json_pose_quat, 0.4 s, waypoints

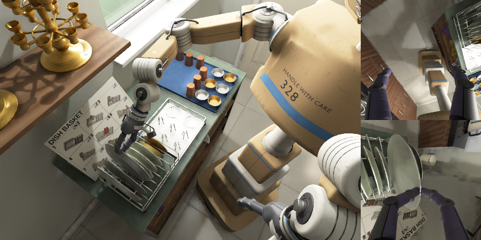R 624 -261 1173, 65 19 -74, 68 29 67, 0, tips 0 -9 144, 0 5 143. L 441 172 1338, 0 0 -100, 0 -100 0, 126, tips 0 75 146, 0 -74 147. Base. Camera 614 93 1848, -30 -44 -85, -84 55 1
{"right": {"position": [0.624, -0.261, 1.173], "rotation": [0.230, 0.527, 0.769, 0.279], "gripper": 0.000, "thumb": [0.000, -0.009, 0.144], "index": [0.000, 0.005, 0.143]}, "left": {"position": [0.441, 0.172, 1.338], "rotation": [0.001, -1.000, 0.000, 0.001], "gripper": 0.126, "thumb": [0.000, 0.075, 0.146], "index": [0.000, -0.074, 0.147]}, "base": [0.000, 0.000, 0.000]}

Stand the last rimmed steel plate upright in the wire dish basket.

{"right": {"position": [0.627, -0.260, 1.118], "rotation": [0.231, 0.526, 0.769, 0.280], "thumb": [0.000, 0.016, 0.128], "index": [0.000, -0.025, 0.123]}}
